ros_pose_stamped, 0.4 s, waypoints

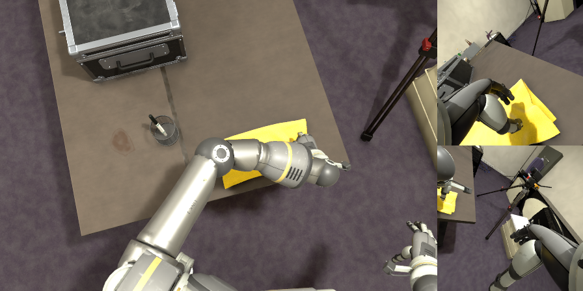R 632 -305 254, 0 0 -100, 100 0 0, 81, tips 13 -10 103, 18 89 104, 3 89 105, -11 90 102, -24 88 86. L 772 1 75, 1 1 -100, -73 -68 -1, 36, tips 13 -16 104, 20 -65 105, 6 -64 105, -9 -34 55, -18 -33 50. Camera 451 115 1181, 17 11 -98, 50 -87 -1
right_pose: {position: {x: 0.6318, y: -0.3051, z: 0.2537}, orientation: {x: 0.707, y: 0.707, z: 0.000, w: 0.000}}
right_gripper: {position: 0.0806}
right_thumb: {thumb_x: 0.0125, thumb_y: -0.0103, thumb_z: 0.1033}
right_index: {index_x: 0.0177, index_y: 0.0890, index_z: 0.1043}
right_middle: {middle_x: 0.0033, middle_y: 0.0895, middle_z: 0.1053}
right_ring: {ring_x: -0.0105, ring_y: 0.0899, ring_z: 0.1022}
right_little: {little_x: -0.0237, little_y: 0.0878, little_z: 0.0858}
left_pose: {position: {x: 0.7722, y: 0.0006, z: 0.0753}, orientation: {x: -0.916, y: 0.401, z: -0.004, w: 0.006}}
left_gripper: {position: 0.0359}
left_thumb: {thumb_x: 0.0127, thumb_y: -0.0160, thumb_z: 0.1043}
left_index: {index_x: 0.0199, index_y: -0.0652, index_z: 0.1052}
left_middle: {middle_x: 0.0056, middle_y: -0.0638, middle_z: 0.1048}
left_ring: {ring_x: -0.0086, ring_y: -0.0337, ring_z: 0.0554}
left_little: {little_x: -0.0181, little_y: -0.0329, little_z: 0.0499}

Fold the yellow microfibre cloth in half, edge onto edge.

right_pose: {position: {x: 0.6319, y: -0.3052, z: 0.2533}, orientation: {x: 0.707, y: 0.707, z: 0.000, w: 0.000}}
left_pose: {position: {x: 0.7711, y: -0.0022, z: 0.0742}, orientation: {x: -0.916, y: 0.401, z: -0.005, w: 0.013}}
left_gripper: {position: 0.0362}
left_thumb: {thumb_x: 0.0129, thumb_y: -0.0150, thumb_z: 0.1040}
left_index: {index_x: 0.0202, index_y: -0.0635, index_z: 0.1051}
left_ring: {ring_x: -0.0086, ring_y: -0.0338, ring_z: 0.0562}
left_little: {little_x: -0.0179, little_y: -0.0330, little_z: 0.0507}
